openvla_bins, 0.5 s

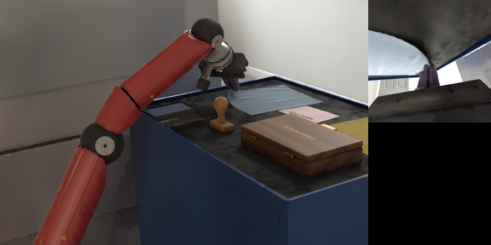R 129 -96 1596, 34 48 81, -90 -8 43, 2. Camera 1412, -7 -95 -32

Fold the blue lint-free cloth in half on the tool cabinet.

161 117 103 146 188 138 10
